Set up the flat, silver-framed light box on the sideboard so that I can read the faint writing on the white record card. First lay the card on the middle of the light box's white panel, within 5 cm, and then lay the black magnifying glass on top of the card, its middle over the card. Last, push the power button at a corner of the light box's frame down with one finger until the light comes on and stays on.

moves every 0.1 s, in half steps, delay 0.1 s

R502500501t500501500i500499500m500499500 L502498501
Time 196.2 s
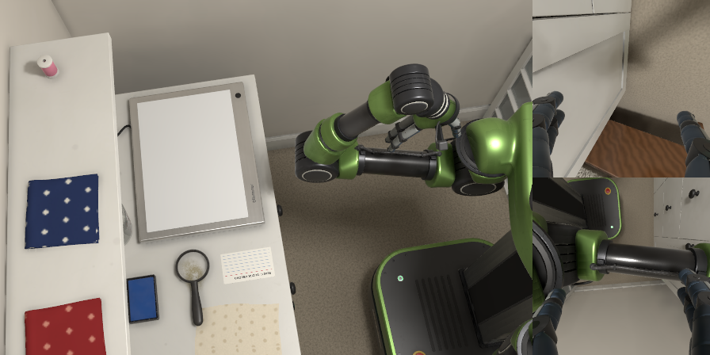C568 R574800396500600500401500485126t500425646i512574647m488574647e517820394 L552963176472588461594533508126t500575645i512426647m488426647e607920260

R489506494495508496500t500509500i500491500m500491500
R469514485486520491500t500512500i500488500m500488500
R445526471476534485500t500511500i500489500m500489500
R425538462467546479500t500510499i500490499m500490499
R413544453464554476500t500511500i500489500m500489500
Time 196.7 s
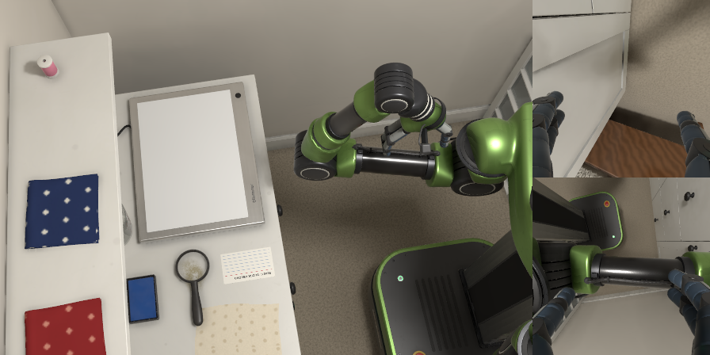C568 R568803392506599490400506498106t500437646i512561647m488561647e517827398 L552963176472588461594533508126t500575645i512426647m488426647e607920260

R409546452465558474500t500511500i500489500m500489500
R408546449467560475500t500512500i500488500m500488500
R408548449467562473500t500511500i500489500m500489500
R407548447469564474500t500511500i500489500m500489500
R407548447473566475500t500511500i500488500m500488500
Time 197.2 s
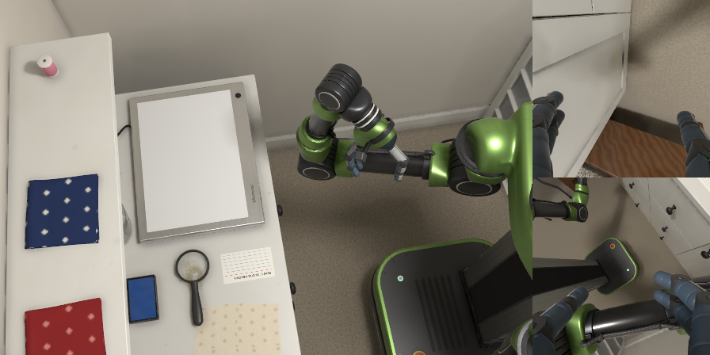C568 R547813380515591461412530537073t500454646i512544647m488544647e520851409 L552963176472588461594533508126t500575645i512426647m488426647e607920260

R407546445475568476500t500512500i500488500m500488500
R409546445477568475500t500512500i500488500m500488500
R409548445481570476500t500512500i500488500m500488500
R409548445485570477500t500505499i500496499m500496499
R408546443487572478500t500517495i500487497m500487497
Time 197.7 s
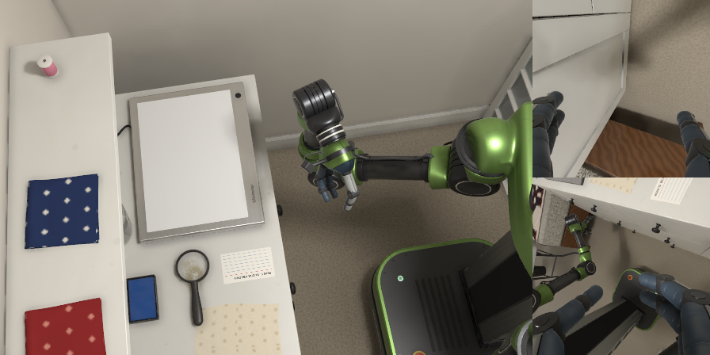C568 R526824367506580441448553567039t500472646i512527647m488527647e528871410 L552963176472588461594533508126t500575645i512426647m488426647e607920260

R409546441489572477500t500505499i500497499m500497499
R409546441493572478500t500515495i500488497m500488497
R409546441497572480500t500496502i500502501m500502501
R409544439501572481500t500495502
R409544439504574482500i500505502m500505502
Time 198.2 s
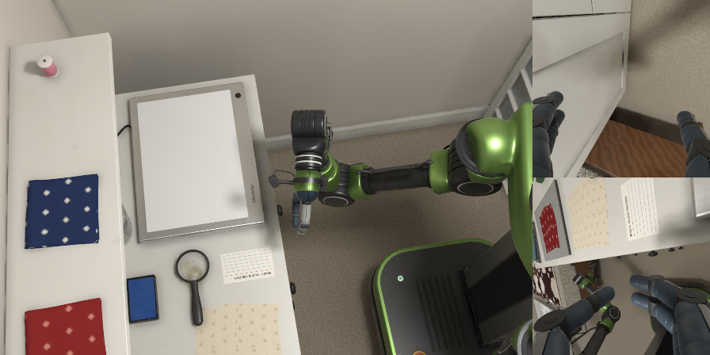C568 R505835355487578439499562579020t500482643i512519645m488519645e534884402 L552963176472588461594533508126t500575645i512426647m488426647e607920260

R409544439508574484500
R409544439511574483500
R418540444512566485500
R433532452512554490500
R457518467508536495500
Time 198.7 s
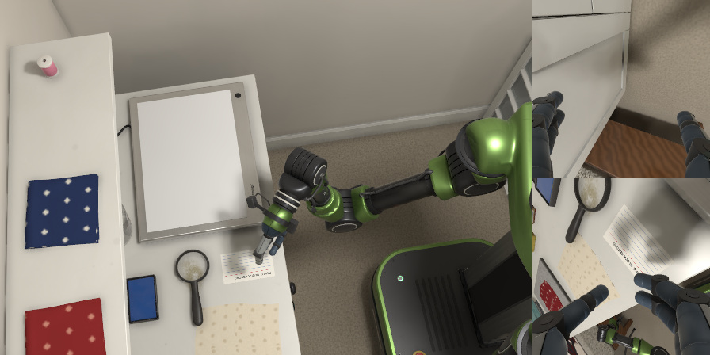C568 R484845342471585456548553570029t500476645i512523646m488523646e537888385 L552963176472588461594533508126t500575645i512426647m488426647e607920260

R478506484
R493500495502508501500
hold
hold
hold
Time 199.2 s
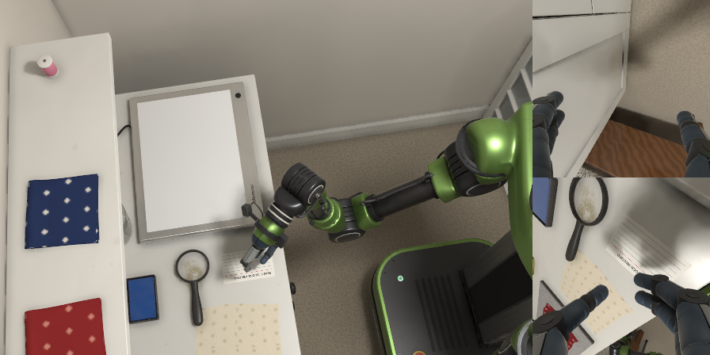C568 R480847339467587462557550565029t500476645i512523646m488523646e538888378 L552963176472588461594533508126t500575645i512426647m488426647e607920260

hold
hold
R503496503
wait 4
L500496500
Re506500502 L500492500e498492499
R501500503 L500486500e498486499
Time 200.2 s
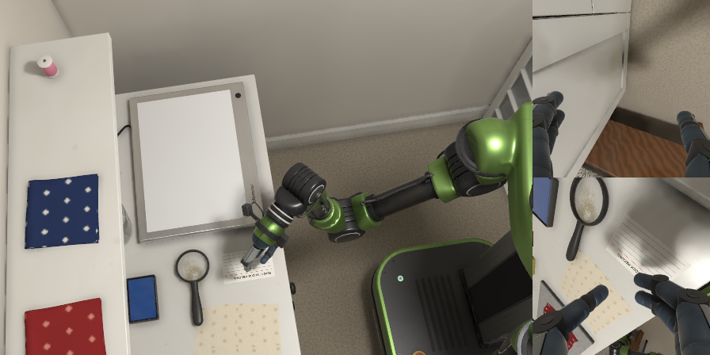C568 R480847339467587463557550565029t500476645i512523646m488523646e537888378 L552962176472588461594533508126t500575645i512426647m488426647e607919260

Re514498503 L501480503e500480500
Re516498504 L501476503e500478500
R504500501e518496504 L501472503e500472500
Re522494504 L502466501e498468499
R502500501e524492505 L502462501e498464499
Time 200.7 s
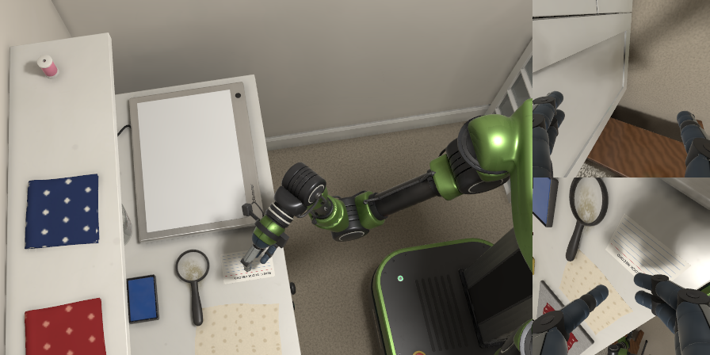C568 R480847339467587463557550565029t500476645i512523646m488523646e540887378 L552958176472588461594533508126t500575645i512426647m488426647e607916260

Re528490506 L502458501e498460499
Re530488507 L500454500e498456499
Re531486507 L500452500e498452499
Re533484508 L500450500e498450499
Re535484509 L501448503e498450499
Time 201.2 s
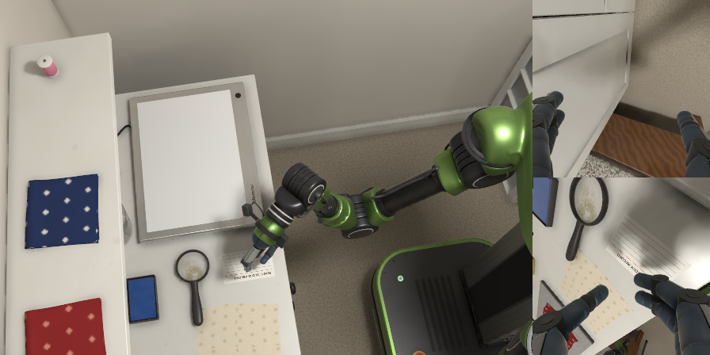C568 R480847339467587462557550565029t500476645i512523646m488523646e547884380 L552947176472588461594533508126t500575645i512426647m488426647e607904260

Re535482509 L501444503e498450499
Re535480509 L501444503e498450499
Re535480509 L502442501e498448499
Re535478509 L500442500e498448499
Re535476509 L500444500e498448499
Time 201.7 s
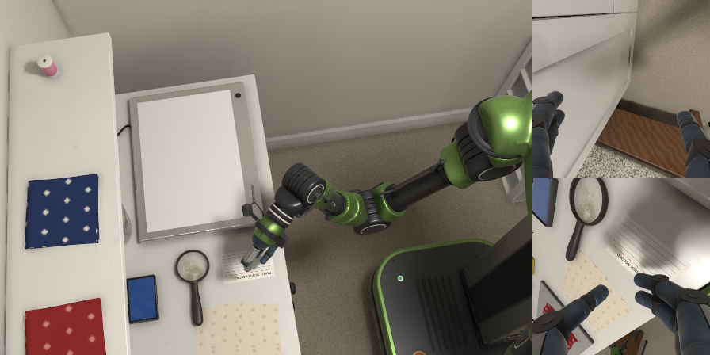C568 R480847339467587462557550565029t500476645i512523646m488523646e553880381 L552936176472588461594533508126t500575645i512426647m488426647e607895260

Re535474509 L500444500e498448499
Re536474507 L502446501e498448499
Re535472509 L502448501e500448500
Re535470509 L502452501e500448500
Re535470509 L501454503e500448500
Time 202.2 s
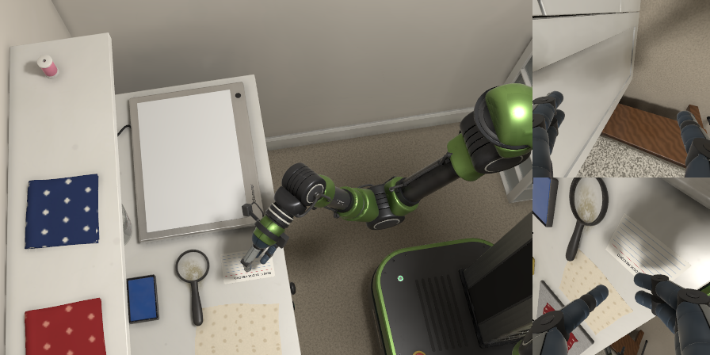C568 R480847339467587462557550565029t500476645i512523646m488523646e563873383 L552924176472588461594533508126t500575645i512426647m488426647e607882260

Re531470507 L501458503e500452500
Re528474506 L501462503e500458500
R503498503e521478506 L502468501e498466499
Re516482504 L502472501e498472499
Re512484502 L502476501e498478499
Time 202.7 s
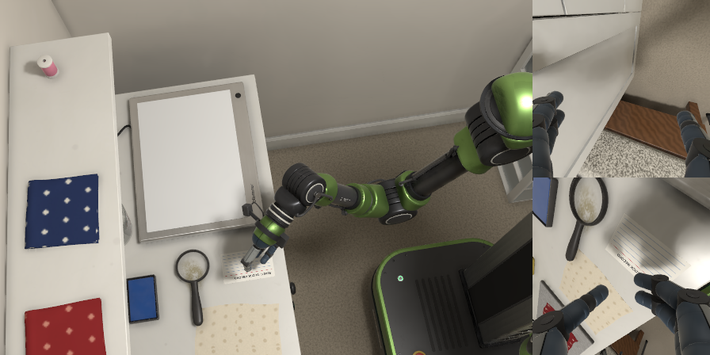C568 R480847339467587463557550565029t500476645i512523646m488523646e568868384 L552916176472588461594533508126t500575645i512426647m488426647e607874260

R502496501 L499480502e498482499
L499484502e498488499
hold
L502494501
hold
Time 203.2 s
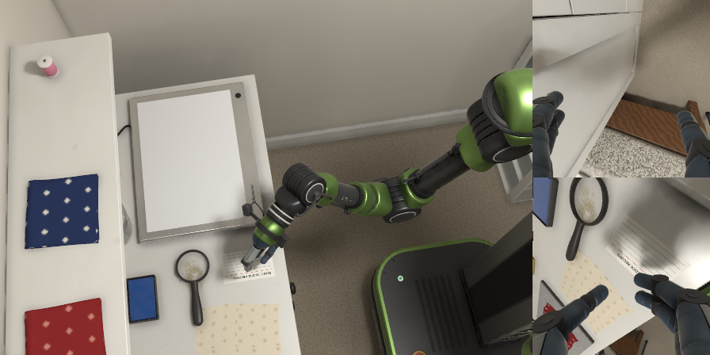C568 R480847339467587463557550565029t500476645i512523646m488523646e570866384 L551913176472588461594533508126t500575645i512426647m488426647e607870260

hold
R486516503494500504500
R470534502488500510500
R458554504484500513500
R456562503484500515500
R469560503488500510500
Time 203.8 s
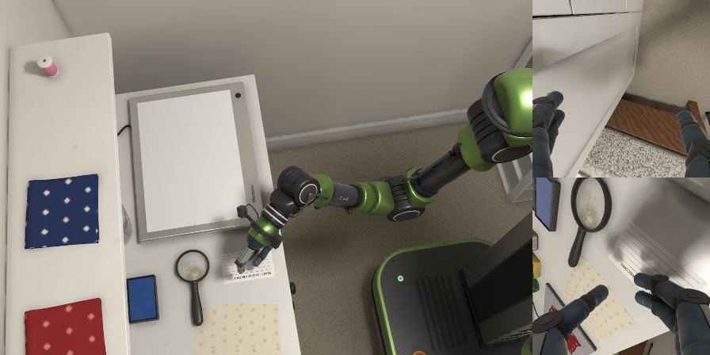C568 R473855339462581456553558561030t500476645i512523646m488523646e575868386 L552913176472588461594533508126t500575645i512426647m488426647e607870260

R489550502
R516530504
R536512507
R554506509
R562504512500500500500
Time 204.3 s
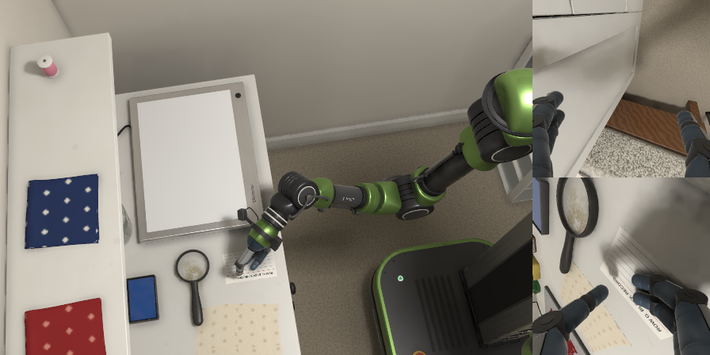C568 R476861340459579454552562559027t500476645i512520646m488520646e582871388 L552913176472588461594533508126t500575645i512426647m488426647e607870260

R564504511i500504501m500504501
R564502511i500505502m500505502
R560502509i500506502m500506502
R552500509i500507502m500507502
R536492507m500507502
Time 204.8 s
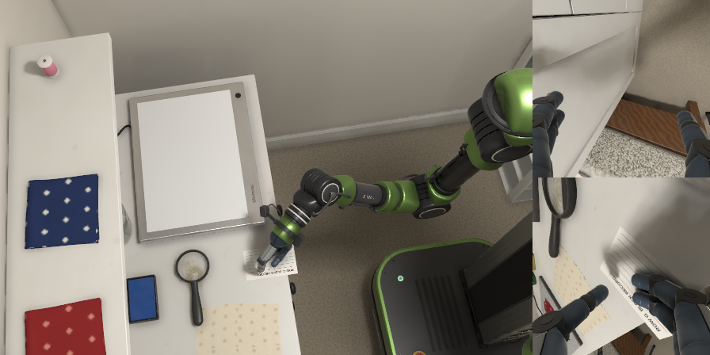C568 R488861342459578454552562559027t500476645i512520646m488520646e591873389 L552913176472588461594533508126t500575645i512426647m488426647e607870260

R522480504i500507502m500507502
R528476506497502501500
R545476510493504506500i500501500m500501500
R579486516490508509500i500497499m500498499
R602492523487512512500m500497499
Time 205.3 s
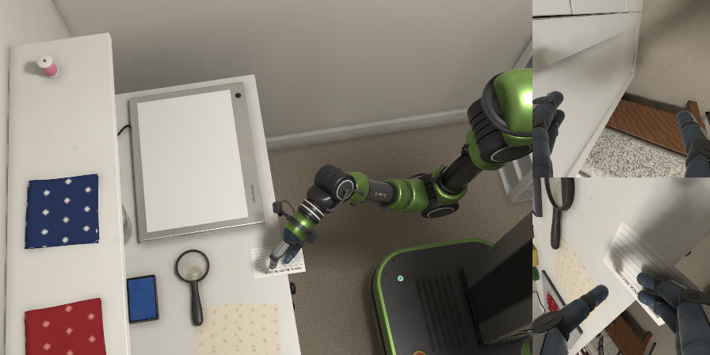C568 R498857344456576452551565556032t500476645i512526647m488526647e602875391 L551913176472588461594533508126t500575645i512426647m488426647e607870260

R601498520487512512500
R583498518488510510500
R550500510
R523500506m500499500
hold
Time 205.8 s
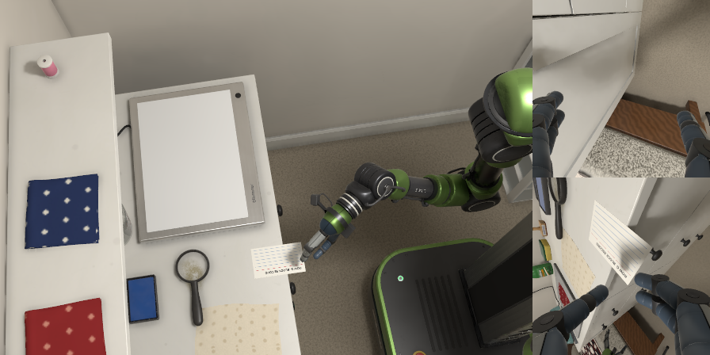C568 R513857346448569450550572548030t500476645i512524647m488524647e625874394 L552913176472588461594533508126t500575645i512426647m488426647e607870260

hold
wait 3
R502500501
R502502501
hold
hold
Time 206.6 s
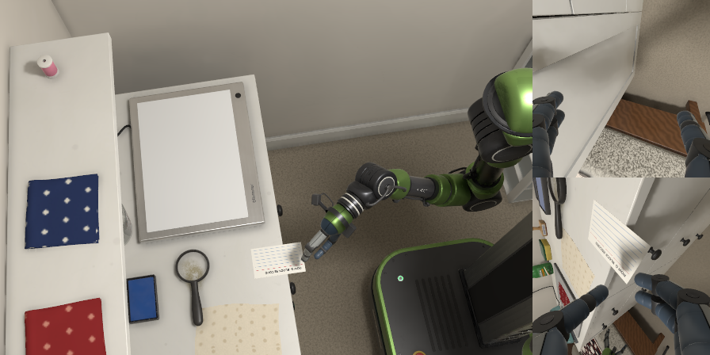C568 R513857347448570450550572548030t500476645i512524647m488523647e625874394 L552913176472588461594533508126t500575645i512426647m488426647e607870260

hold
R503506503493502508500
R505516504486504516500
R509526505478506524500
R510532508474508529500
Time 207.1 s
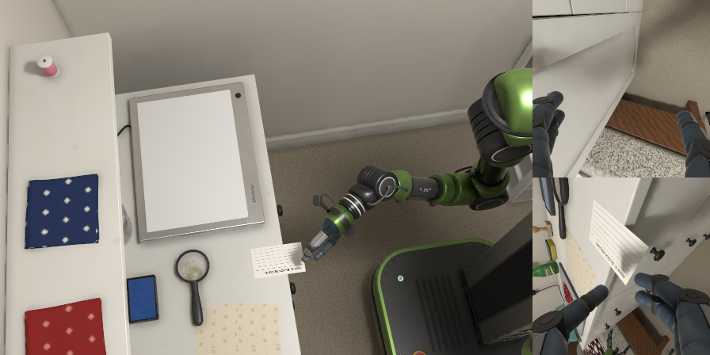C568 R514859347444564448546577544030t500476645i512524647m488523647e629874395 L552913176472588461594533508126t500575645i512426647m488426647e607870260

R509534510472510530500
R505536510472510530500
R488530509475510527500
R468522505478506524500
R452514504482504521500
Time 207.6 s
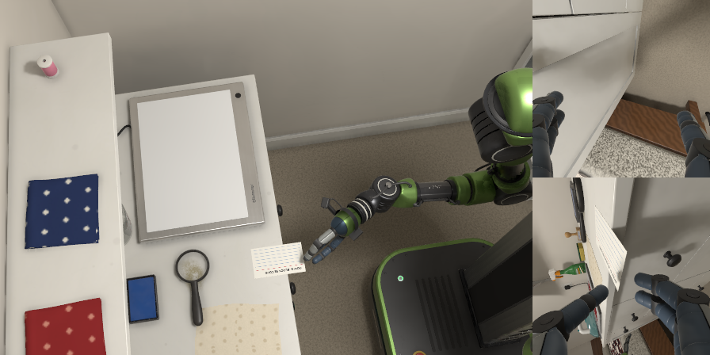C568 R513865348429539441530592525030t500476645i512524647m488523647e644869397 L552913176472588461594533508126t500575645i512426647m488426647e607870260

R446508502485502518500
R460504500489502513500
R478500501
R496498500499500504500
Rt500501501i500498500m500498500
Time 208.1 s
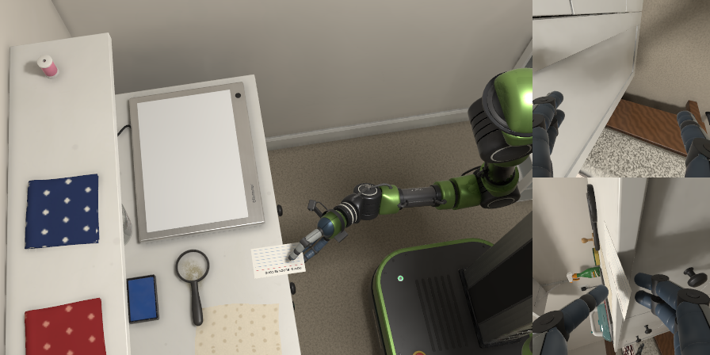C568 R504867348425526440521597516030t500476645i512524647m488523647e636872396 L551913176472588461594533508126t500575645i512426647m488426647e607870260

Rt500504501i500494500m500494500
Rt500505500
Rt500506500i500494500m500494500
Rt500506500i500494500m500494500
Rt500506500i500494500m500494500
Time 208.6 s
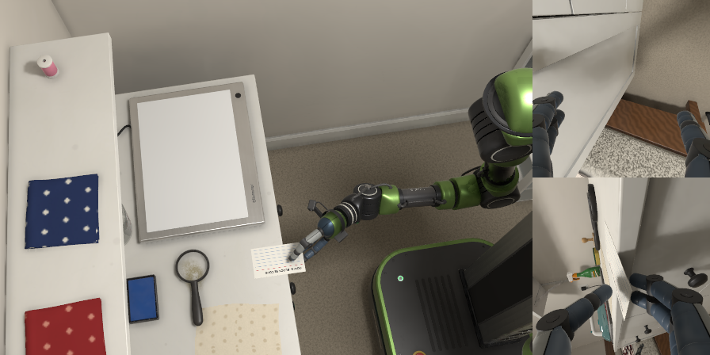C568 R505867348425526440520597516017t500483646i512516647m488516647e636872395 L552913176472588461594533508126t500575645i512426647m488426647e607870260

Rt500506500i500494500m500494500
Rt500506500i500494500m500494500
Rt500506500i500494500m500494500
Rt500506500i500494500m500494500
R501498503t500502499i500498499m500498499
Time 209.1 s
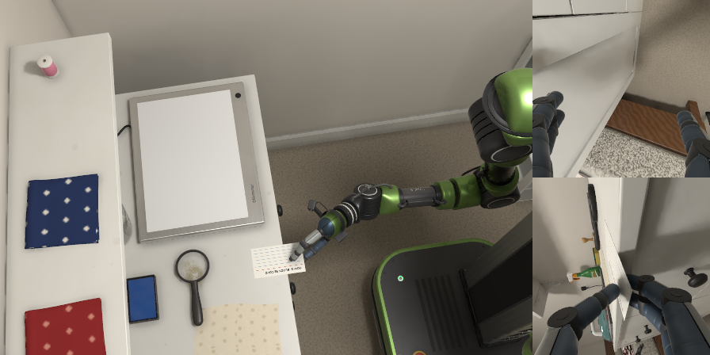C568 R505867348425526440520597516001t500491646i512509647m488508647e636872395 L552913176472588461594533508126t500575645i512426647m488426647e607870260

R498486506t500505498i500496498m500496498
R493470508501500498500t500507496i500495497m500494497
R489448513503500497500t500509496i500493497m500493497
R486434516504500495500
R486434516504500495500
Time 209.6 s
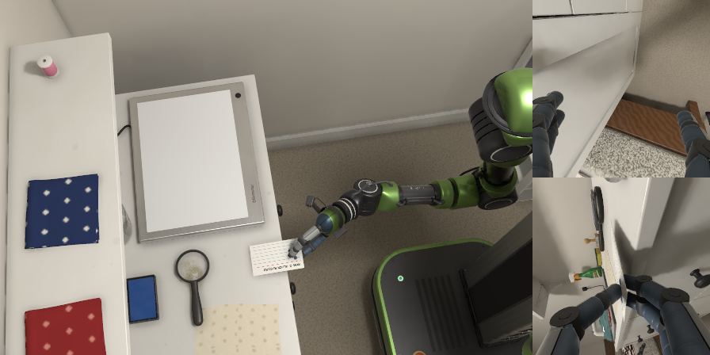C568 R503861349425527440521596517000t500493645i512507646m488506646e634872395 L552913176472588461594533508126t500575645i512426647m488426647e607870260

R488444515504500495500t500507497
R492462510
hold
hold
hold
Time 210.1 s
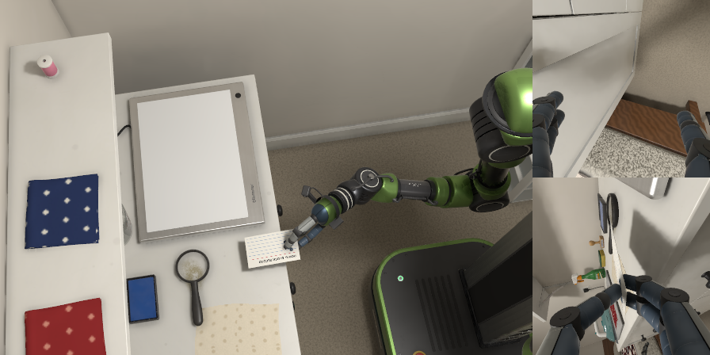C568 R501852351426531440524595520000t500493645i512506646m488506646e630873393 L552913176472588461594533508126t500575645i512426647m488426647e607870260

R484488522501498498500
R464478544504494495500
R440466570507490494500
R426462586509488493500
R418462596512486491500
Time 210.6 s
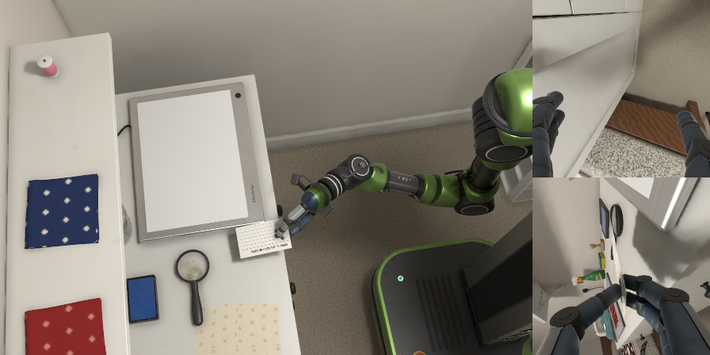C568 R492847361430535437526594524000t500493645i512506646m488506646e615875392 L552913176472588461594533508126t500575645i512426647m488426647e607870260

R417466599512486491500
R416470601510486491500
R415476603510486491500
R413480602512486491500
R413484602512486491500
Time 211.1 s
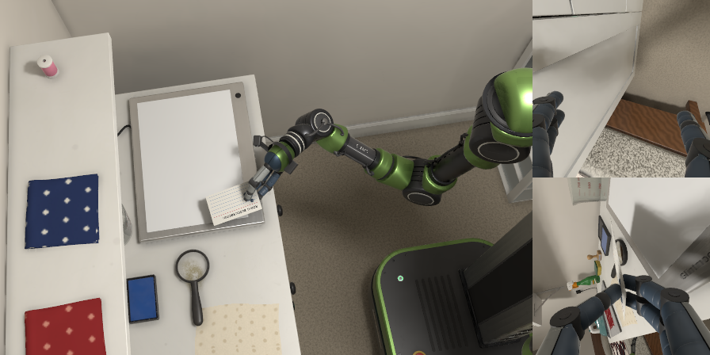C568 R475842381439543433528590533000t500493645i512506646m488506646e590873399 L552913176472588461594533508126t500575645i512426647m488426647e607870260

R413484602512486491500
R413486602512486490500
R414484601512486490500
R415486599512486491500
R421498592512486491500
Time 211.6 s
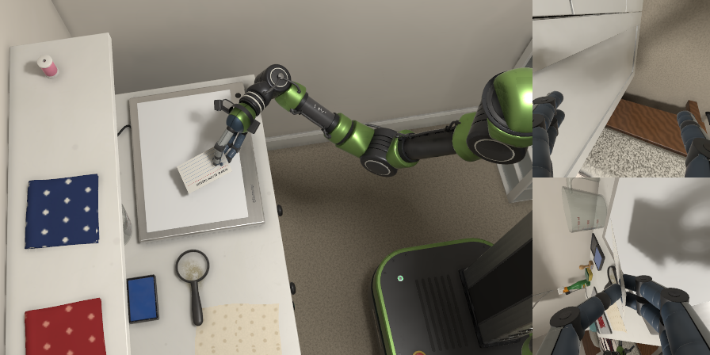C568 R456839404451553431530585544000t500493645i512506646m488506646e563859414 L552913176472588461594533508126t500575645i512426647m488426647e607870260

R430514581512488491500
R455538554511494493500
R478556524511498493500t500505498i500496499m500495498
R495560507511500493500t500502499i500499499m500498499
R502550501513500494500t500499500i500501500m500501500
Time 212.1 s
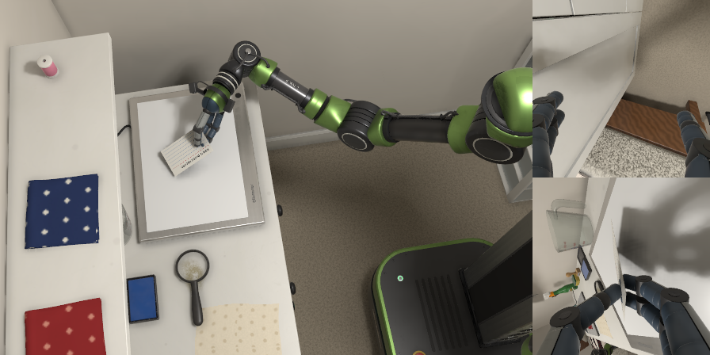C568 R444846417459561432532579552000t500493645i512507646m488506646e548843425 L551913176472588461594533508126t500575645i512426647m488426647e607870260

R503536499516500491500t500498500i500502500m500502500
R501524496516500491500t500497500i500503500m500503500
R506510507514500492500t500496500i500504500m500504500
R514504520t500487500i500512500m500512500
R519500530505502498500t500486500i500513500m500513500
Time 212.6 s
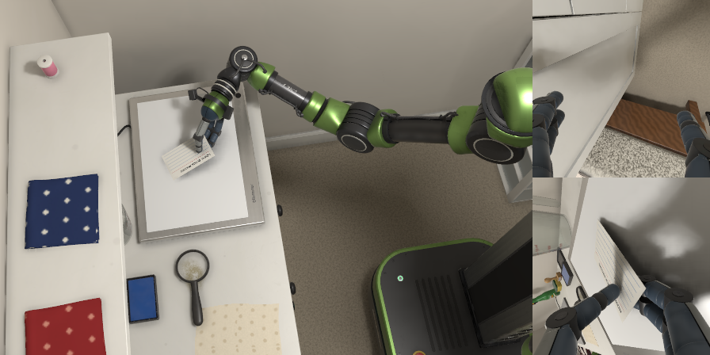C568 R445853419463570439536571560008t500487645i512513646m488512647e548843425 L551913176472588461594533508126t500575645i512426647m488426647e607870260

R522498532t500497500i500503500m500503500
R522490532505500498500t500494500i500506500m500507500
R521478531510500495500t500488500i500513500m500513500
R514452520519500488500t500486500i500514500m500514500
R505428508528500483500
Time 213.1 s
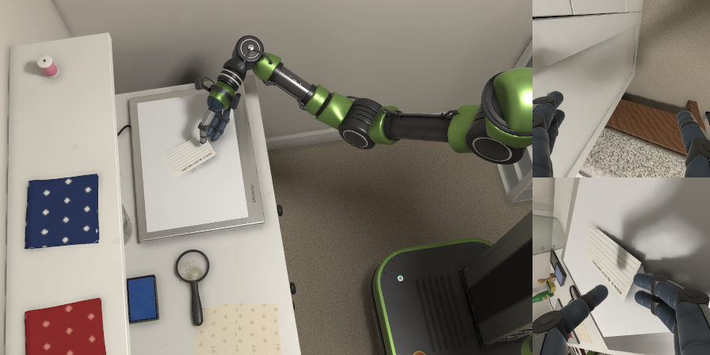C568 R449852425465574443538567563036t500473645i512526647m488526647e549843427 L552913176472588461594533508126t500575645i512426647m488426647e607870260

R503422499530500483500m500505500
R501432498524500486500
R503458499516500491500
hold
hold
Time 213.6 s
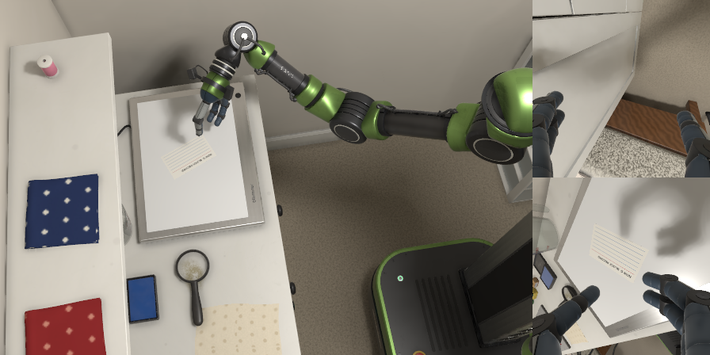C568 R449839426474586457545551574049t500466645i512533647m488533647e542836427 L551913176472588461594533508126t500575645i512426647m488426647e607870260

hold
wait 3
R501496496
hold
hold
hold
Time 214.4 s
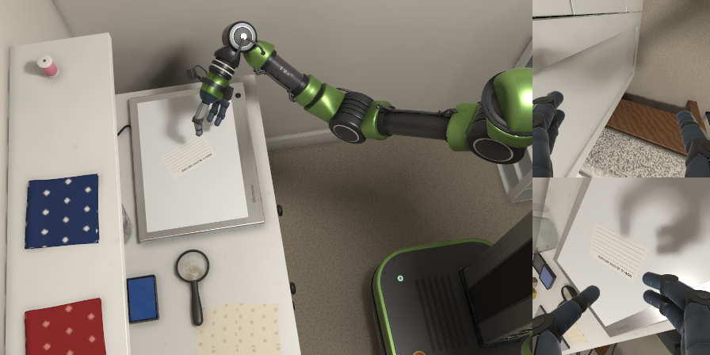C568 R449838425474587457545550574049t500466645i512533647m488533647e542835427 L552913176472588461594533508126t500575645i512426647m488426647e607870260

R501500473503500499500t500496500i500504500m500504500
R498502442506502496500t500487500i500513500m500513500
R496504407509502493500t500479500i500521500m500520500
R493506385512504491500t500479500i500521500m500521500
R493506374514504492500
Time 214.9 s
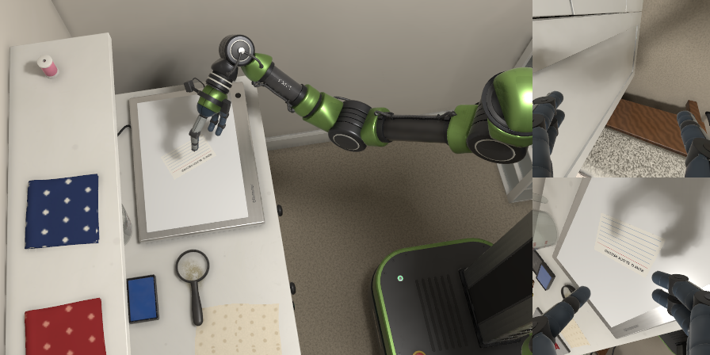C568 R448839412477589462548545576086t500448646i512551647m488550647e541838419 L552913176472588461594533508126t500575645i512426647m488426647e607870260

R494508370514504492500t500493500
R494510370514504492500
R494512372514504492500
R494514372514504492500i500501500
R494516372512504491500
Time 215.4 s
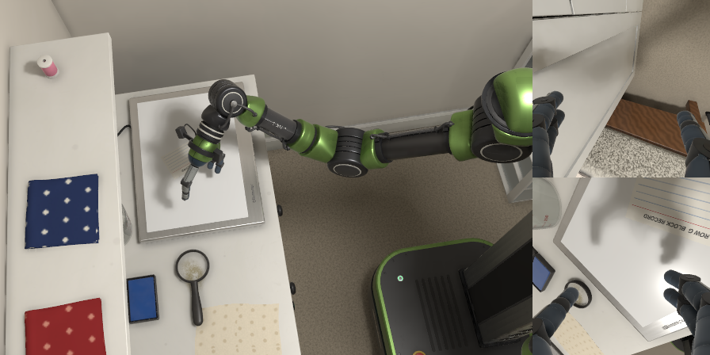C568 R446842386481594471552534578099t500441646i512557647m488557647e539841406 L551913176472588461594533508126t500575645i512426647m488426647e607870260

R494520372512504491500
R494520372512504491500
R493522374514504492500
R494522376513504494500
R496518394510502495500
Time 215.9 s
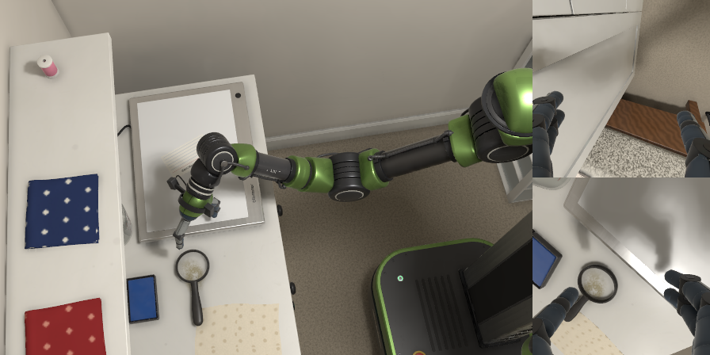C568 R444847358487597481557523579100t500441646i512558647m488557647e536839389 L552913176472588461594533508126t500575645i512426647m488426647e607870260

R498514418508502496500
R498506452
hold
hold
R501500503500500500500
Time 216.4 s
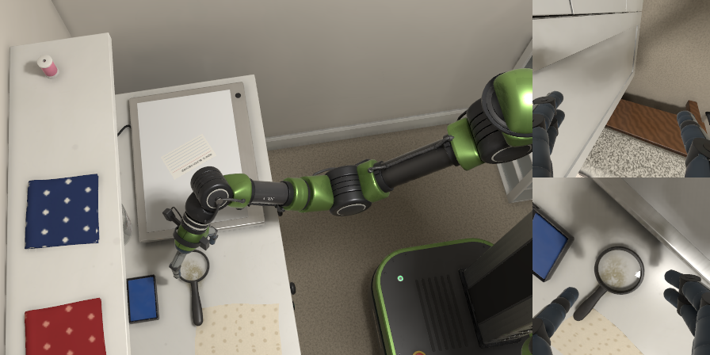C568 R443849344490598486558518579100t500441646i512558647m488557647e535836379 L552913176472588461594533508126t500575645i512426647m488426647e607870260

hold
hold
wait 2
R502498505
hold
hold
